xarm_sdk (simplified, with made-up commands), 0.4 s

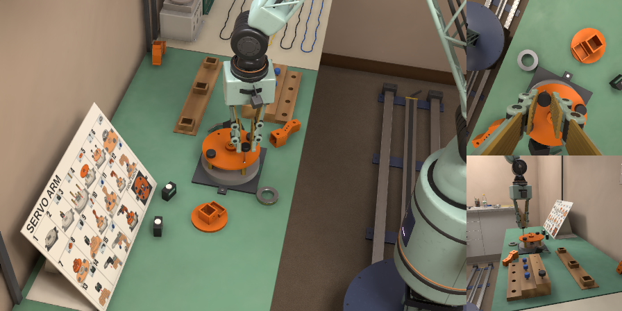R 603 18 149, -1 -2 -100, 95 31 -2, 24. Base. Camera 419 1253 1339, 12 -70 -71, -98 -21 4
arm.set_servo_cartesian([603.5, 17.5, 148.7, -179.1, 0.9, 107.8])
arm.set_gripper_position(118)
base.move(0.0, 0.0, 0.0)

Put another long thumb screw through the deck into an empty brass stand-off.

arm.set_servo_cartesian([602.4, 18.3, 128.1, -179.1, 0.9, 107.8])
arm.set_gripper_position(70)
base.move(0.0, -0.1, 0.0)
